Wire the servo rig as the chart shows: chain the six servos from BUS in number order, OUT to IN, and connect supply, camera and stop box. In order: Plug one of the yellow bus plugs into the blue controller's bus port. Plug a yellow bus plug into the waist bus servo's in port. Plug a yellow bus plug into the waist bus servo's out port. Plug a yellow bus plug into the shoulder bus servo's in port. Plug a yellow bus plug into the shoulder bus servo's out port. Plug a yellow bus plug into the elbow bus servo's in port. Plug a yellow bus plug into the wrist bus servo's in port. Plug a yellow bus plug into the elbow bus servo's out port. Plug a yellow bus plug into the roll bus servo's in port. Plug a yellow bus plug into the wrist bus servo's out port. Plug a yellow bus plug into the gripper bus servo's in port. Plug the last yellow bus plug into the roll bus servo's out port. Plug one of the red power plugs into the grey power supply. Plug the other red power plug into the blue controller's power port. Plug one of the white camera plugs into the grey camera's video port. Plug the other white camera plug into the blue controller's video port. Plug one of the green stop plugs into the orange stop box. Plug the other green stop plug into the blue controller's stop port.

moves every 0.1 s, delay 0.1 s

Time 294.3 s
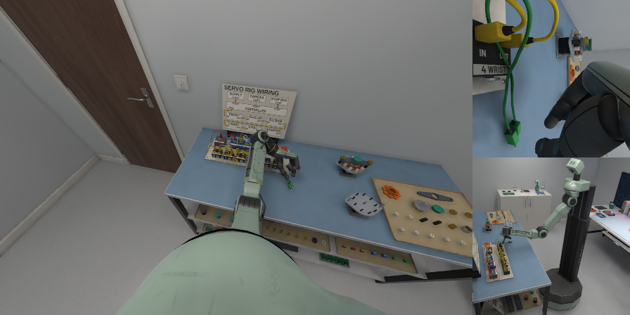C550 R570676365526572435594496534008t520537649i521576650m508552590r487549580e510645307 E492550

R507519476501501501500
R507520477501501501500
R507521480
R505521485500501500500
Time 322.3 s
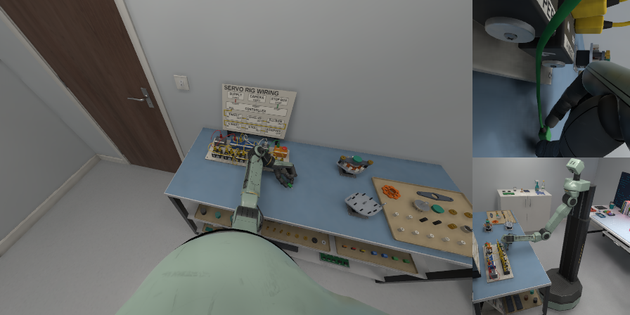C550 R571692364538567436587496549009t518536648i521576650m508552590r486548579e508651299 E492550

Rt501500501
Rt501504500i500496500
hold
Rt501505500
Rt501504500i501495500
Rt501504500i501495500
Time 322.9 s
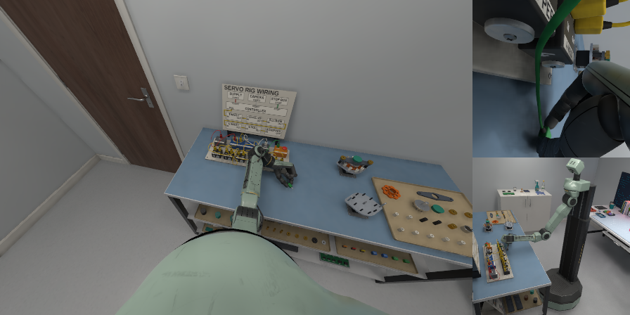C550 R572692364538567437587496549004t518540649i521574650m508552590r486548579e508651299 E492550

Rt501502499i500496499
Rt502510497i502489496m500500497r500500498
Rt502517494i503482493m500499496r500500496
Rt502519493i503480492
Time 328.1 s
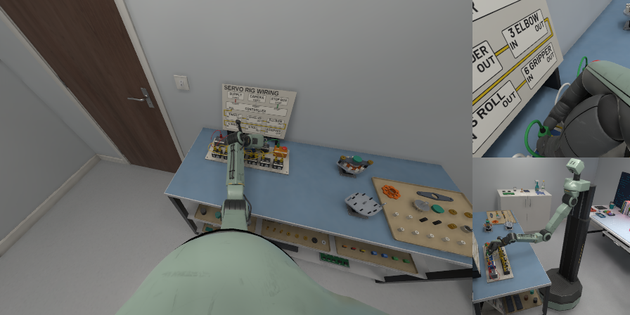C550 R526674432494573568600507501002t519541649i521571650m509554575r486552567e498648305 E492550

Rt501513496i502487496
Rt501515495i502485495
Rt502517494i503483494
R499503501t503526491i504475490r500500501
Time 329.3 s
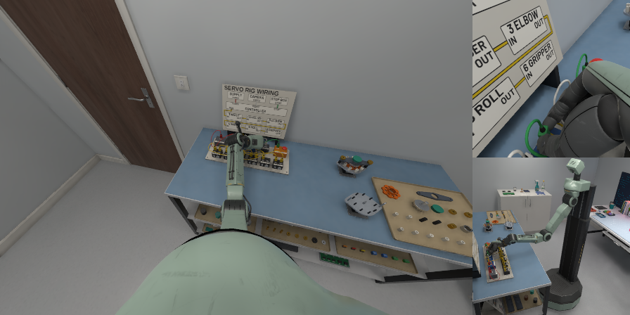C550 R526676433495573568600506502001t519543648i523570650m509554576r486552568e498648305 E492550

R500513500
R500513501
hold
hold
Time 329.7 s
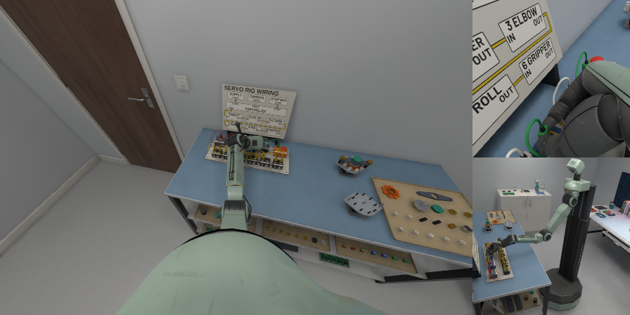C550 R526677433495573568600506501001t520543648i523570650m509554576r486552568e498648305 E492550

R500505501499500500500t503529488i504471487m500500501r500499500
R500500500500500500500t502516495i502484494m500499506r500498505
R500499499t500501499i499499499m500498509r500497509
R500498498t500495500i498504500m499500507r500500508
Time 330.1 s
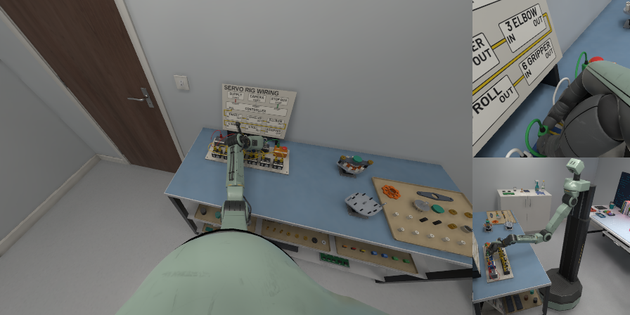C550 R526677432494573568600506502001t520542648i523571650m509553580r487550571e497648304 E492550

R500496496i498504500m499500508r500499507
R501491493t500496501m500500503
R501482488m500500503
R500474483t500499500i500499500m500500502
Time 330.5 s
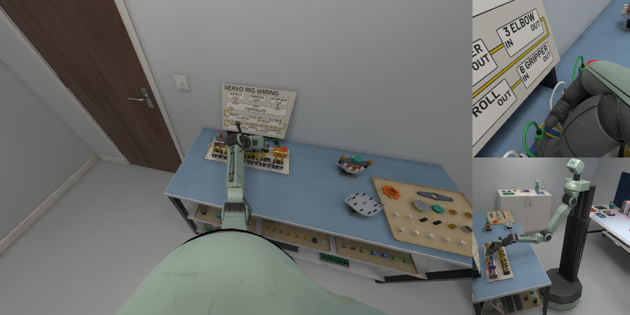C550 R526674429495573568600506501008t519537649i521576650m508552588r487549579e498649303 E492550

R496470476501498503500t500501500i500499500
R491470469501496506500
R486476462501495509500
R479484457502493512500
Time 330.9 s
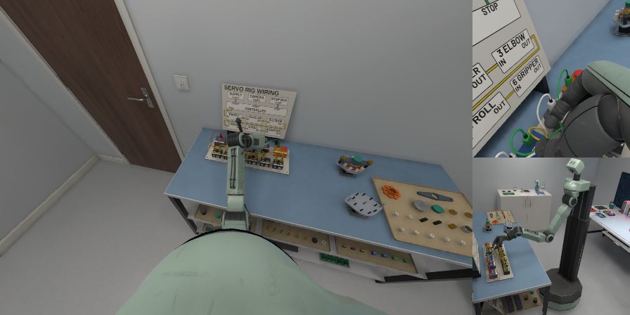C550 R523661417488572569599512505007t519538649i521575650m508552590r487549579e498654296 E492550

R475490453502492514500
R472491450502491515500
R470492448502490515500
R471493449502491514500
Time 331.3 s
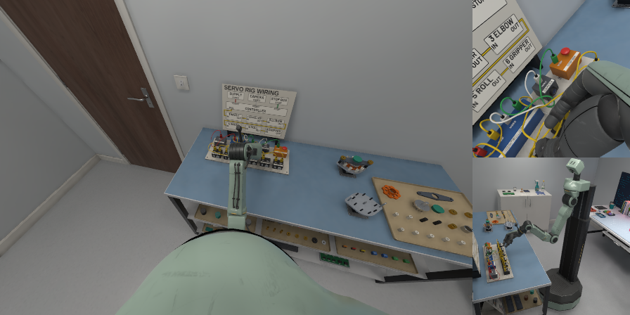C550 R511656396465564568593532517006t519538649i521575650m508552590r487549579e499661281 E492550

R474493455501493512500
R479494464500495508500
R485497476500496505500
R492499489
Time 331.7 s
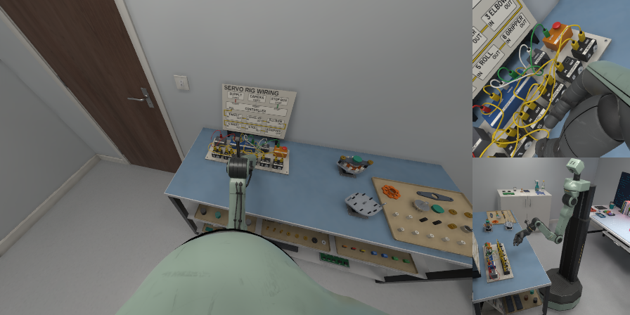C550 R500653378451557566586544526006t519538649i521575650m508552590r487549579e498666265 E492550

hold
hold
hold
hold
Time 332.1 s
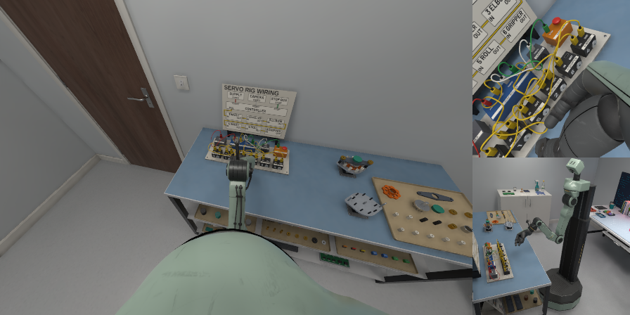C550 R498653376449556565585546527006t519538649i521575650m508552590r487549579e498667263 E492550

hold
hold
hold
hold
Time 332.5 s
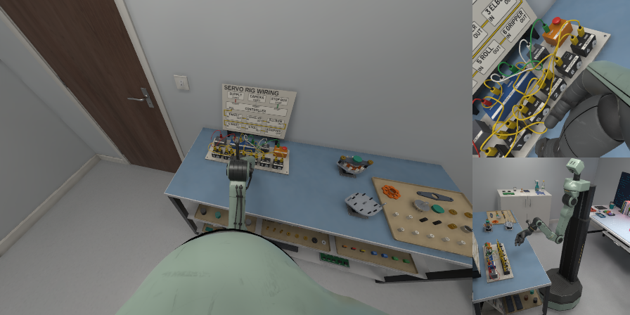C550 R498653376449556565585546527006t519538649i521575650m508552590r487549579e498667263 E492550

hold
hold
hold
hold
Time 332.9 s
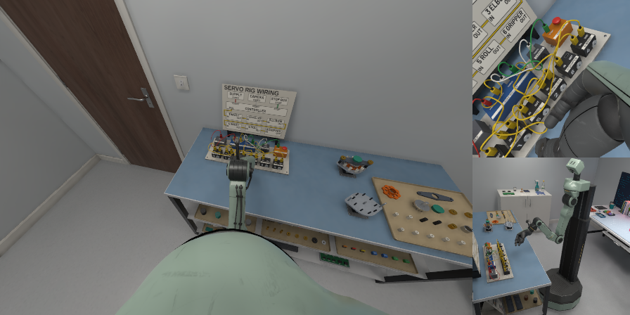C550 R498653376449556565585546527006t519538649i521575650m508552590r487549579e498667263 E492550

done
